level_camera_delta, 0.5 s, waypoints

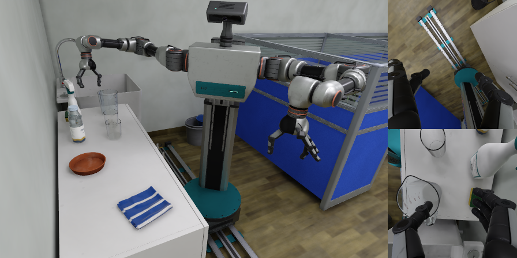R -593 454 1411, 9 97 -23, -81 -6 -59, 80, tips 0 -50 145, 23 48 147, 0 48 147, -23 48 147. L 352 456 735, 0 100 0, -98 0 21, 91, tips 0 56 145, 23 -98 133, 0 -53 147, -23 -102 129. Base. Camera 663, 2 46 89, 100 -5 0

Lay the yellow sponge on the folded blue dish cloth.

R420540520500522498501t500500500i500501500m500500499r500501500 L500501500501500500499t500500499i500496496m500500500r500500500 B500500500
